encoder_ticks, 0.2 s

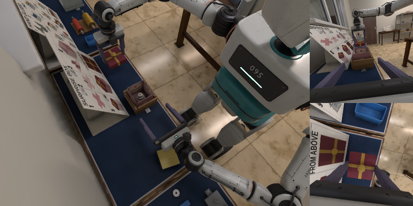R joints 89 76 -88 83 -91 91 -87, 445 -524 85, 1 -1 -100, -100 -6 -1, 98. L joints 54 28 -78 92 132 -28 102, 438 -137 85, 1 -98 -21, -100 -1 0, 128. Torso joints 266. Camera 640 96 806, -28 -35 -89, -84 55 5
3061,2917,1045,2995,1013,3078,1064,98,2657,2368,1163,3094,3544,1725,3213,128,266

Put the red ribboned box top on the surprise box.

3084,2914,1063,3034,1016,3120,1105,93,2658,2368,1163,3094,3544,1725,3214,128,266
